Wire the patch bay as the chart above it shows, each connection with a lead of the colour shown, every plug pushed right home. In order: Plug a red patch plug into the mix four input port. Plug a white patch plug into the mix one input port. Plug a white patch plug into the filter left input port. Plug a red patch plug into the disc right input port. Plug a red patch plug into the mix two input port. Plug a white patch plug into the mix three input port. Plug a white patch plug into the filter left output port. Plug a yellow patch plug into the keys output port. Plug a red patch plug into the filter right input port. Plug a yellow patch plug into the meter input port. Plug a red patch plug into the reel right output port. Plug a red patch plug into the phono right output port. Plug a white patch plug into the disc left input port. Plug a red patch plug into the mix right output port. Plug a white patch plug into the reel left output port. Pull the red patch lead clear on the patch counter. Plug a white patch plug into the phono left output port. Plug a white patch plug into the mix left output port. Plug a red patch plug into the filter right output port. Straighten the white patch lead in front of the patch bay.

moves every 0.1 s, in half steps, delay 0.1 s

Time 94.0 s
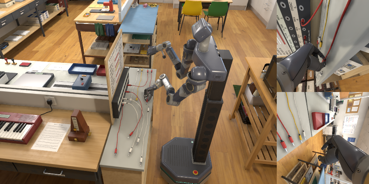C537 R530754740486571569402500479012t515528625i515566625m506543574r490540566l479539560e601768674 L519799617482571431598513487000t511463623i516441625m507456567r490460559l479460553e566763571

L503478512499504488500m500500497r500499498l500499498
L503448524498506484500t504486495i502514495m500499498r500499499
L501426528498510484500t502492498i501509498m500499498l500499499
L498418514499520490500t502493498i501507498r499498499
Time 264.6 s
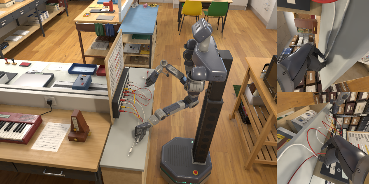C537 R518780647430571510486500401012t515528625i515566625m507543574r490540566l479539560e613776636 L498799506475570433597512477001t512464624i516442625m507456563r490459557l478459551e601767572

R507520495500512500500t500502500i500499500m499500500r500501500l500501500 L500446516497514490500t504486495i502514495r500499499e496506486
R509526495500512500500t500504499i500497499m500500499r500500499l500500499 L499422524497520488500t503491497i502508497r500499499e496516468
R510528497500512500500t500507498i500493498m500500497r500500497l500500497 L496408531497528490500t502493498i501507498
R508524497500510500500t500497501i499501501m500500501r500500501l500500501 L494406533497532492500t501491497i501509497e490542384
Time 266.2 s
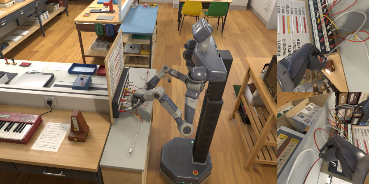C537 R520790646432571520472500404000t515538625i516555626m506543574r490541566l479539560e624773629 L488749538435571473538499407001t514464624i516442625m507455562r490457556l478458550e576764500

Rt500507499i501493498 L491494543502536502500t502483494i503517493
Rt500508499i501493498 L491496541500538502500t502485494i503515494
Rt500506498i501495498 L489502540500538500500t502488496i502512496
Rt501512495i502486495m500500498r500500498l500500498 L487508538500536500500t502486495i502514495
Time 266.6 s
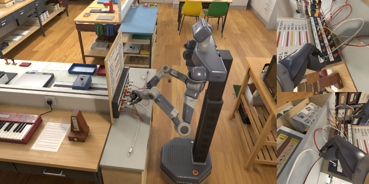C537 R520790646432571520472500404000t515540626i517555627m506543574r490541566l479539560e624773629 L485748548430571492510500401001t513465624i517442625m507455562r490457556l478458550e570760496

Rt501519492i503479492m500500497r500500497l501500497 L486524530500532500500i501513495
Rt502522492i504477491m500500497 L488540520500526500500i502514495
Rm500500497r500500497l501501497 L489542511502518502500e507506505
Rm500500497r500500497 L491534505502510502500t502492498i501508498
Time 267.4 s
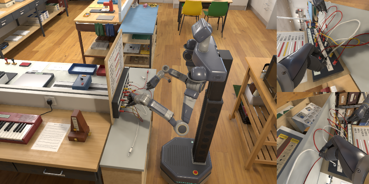C537 R520790646432571520472500404000t515539625i517553626m506544567r491540560l479540554e624773629 L479759555430570511485500401002t513465624i516441626m507455562r490457556l478458550e568760496

Rm500500497l500501498
Rm500501498r500501498
Rm500501498r500501498l500501499
Rl500501499
Rr500501499
Rr500501499
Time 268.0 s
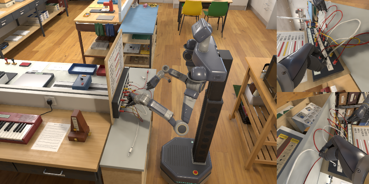C537 R520790646432571520472500404000t515539625i517553626m506545563r490543556l478542551e624773629 L479759555430570511485500401002t513465624i516441626m507455562r490457556l478458550e567760496

hold
L504498501
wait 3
L499498504497498494500
L497498504497498490500
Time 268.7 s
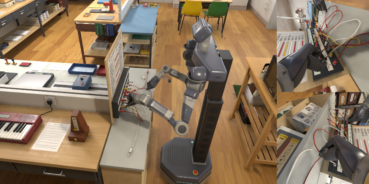C537 R520790646432571520472500404000t515539625i517553626m506545563r490543556l478542551e624773629 L479759555430571510486500401002t513465624i516441626m507455562r490457556l478458550e568760496

L495498505499498492500
L496498502
L498498502
L498498502
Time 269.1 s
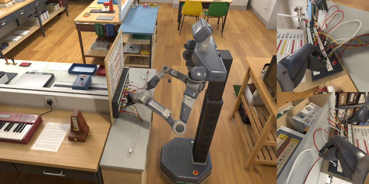C537 R520790646432571520472500404000t515539625i517553626m506545563r490543556l478542551e624773629 L478759556434574509487500401002t513465624i516441626m507455562r490457556l478458550e564757495

L496498502
L496498500
L496500500t500493498
L496500502
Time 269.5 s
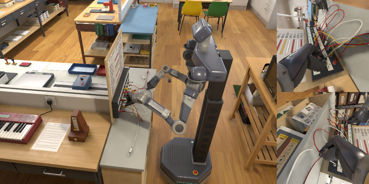C537 R520790646432571520472500404000t515539625i517553626m506545563r490543556l478542551e624773629 L477759556433574509487500401002t513465624i516441626m507455562r490457556l478458550e563757495

L496498502
L494498503
L492498503
L490500503
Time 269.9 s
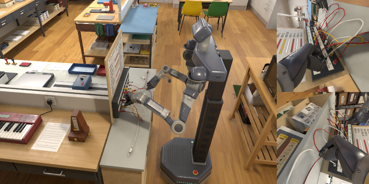C537 R520790646432571520472500404000t515539625i517553626m506545563r490543556l478542551e624773629 L475759556433574509487500401002t513465624i516441626m507455562r490457556l478458550e562756496

L490500503
L492500503
L504500501t500491497i502509496
hold
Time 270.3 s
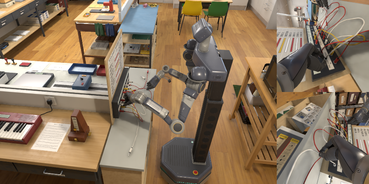C537 R520790646432571520472500404000t515539625i517553626m506545563r490543556l478542551e624773629 L474759557433574509487500401002t513465624i516442625m507455562r490457556l478458550e560755496

hold
Li501509497
hold
hold
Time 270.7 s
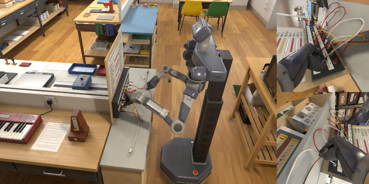C537 R520790646432571520472500404000t515539625i517553626m506545563r490543556l478542551e624773629 L474759557433574509487500401001t513465624i516442625m507455562r490457556l478458550e561756496

Lt501493498i501507498
hold
L500498502t503489497i502511496m500500501l500500501
L496498502t503487496i502514495
L494500503t501493498i501507498
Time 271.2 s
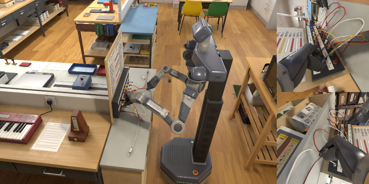C537 R520790646432571520472500404000t515539625i517553626m506545563r490543556l478542551e624773629 L474759557433574509487500401001t513465624i516442625m507455562r490457556l478458551e561756496

Lt499499500i500500501m500500499l500500499
L496500500t499501500i500498500m500500499
L498500500500500502500t499503500i500497500
L502500502500502504500
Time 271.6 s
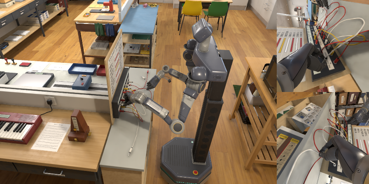C537 R520790646432571520472500404000t515539625i517553626m506545563r490543556l478542551e624773629 L473759557433574509487500401003t514466624i516441626m507455562r490457555l478458550e560756496

L506500499501502506500
L508500499t499501500
L508498497500500504500
Lt502496500i500504500m499502512r500503511l501503509
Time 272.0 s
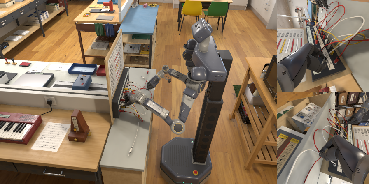C537 R520790646432571520472500404000t515539625i517553626m506545563r490543556l478542551e624773629 L473759557431572510486500401007t513469624i516438625m507455562r490457555l478458550e562757496

L502500500
L500500502t502496500i500505500r500501508
Lt501497499i500505498
Lt503485495i503516494m500499498r500499498l501499499
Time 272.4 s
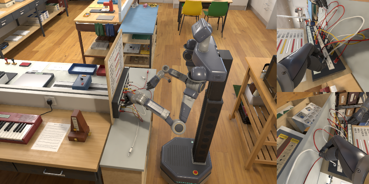C537 R520790646432571520472500404000t515539625i517553626m506545563r490543556l478542551e624773629 L474759556430571510486500401002t514466624i516441626m506457573r490460566l478461559e563757496

Lt504473489i505526487m500500497r500500497l501499497
L500500502t504470486i506529485m500500497r500500497
L500500502t504470486i505529485m500500497r500500497l500500498
L498498500m500500497r500500497l500500498
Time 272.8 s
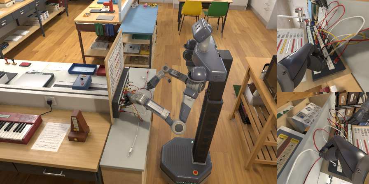C537 R520790646432571520472500404000t515539625i517553626m506545563r490543556l478542551e624773629 L473759557430571510486500401000t515465624i516443625m506457571r490460563l479460556e562757496

L494500501m500500497r500500497l500499498
L490500501m500500497r500500497l501499498
L484500502500500502500
L478500503m500500497r500499497l500499498
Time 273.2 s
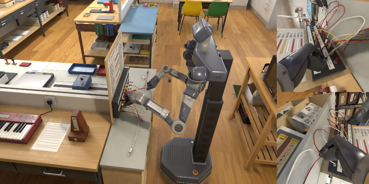C537 R520790646432571520472500404000t515539625i517553626m506545563r490543556l478542551e624773629 L473759557431571510486500401000t515464623i517443625m506456568r490460560l479459554e562757496

L476500501
L474502501m500500497l500499498
L476502501
L472502501m500499498r499499499l500500499
